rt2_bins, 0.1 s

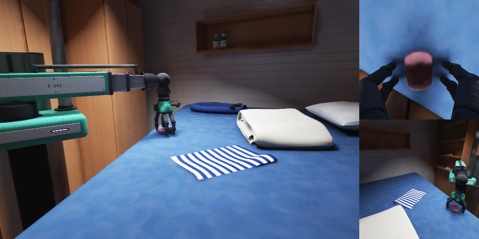R 78 589 19, 0 0 -100, 100 -6 0, 95, tips 18 -55 147, 18 56 147, -18 55 146, -18 -55 147. Camera 1011 84 298, -82 53 -21, 54 84 -2

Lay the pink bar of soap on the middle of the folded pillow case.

0 128 128 128 128 128 128 87 128 128 128 128 128 128 128 128 128 128 128 128
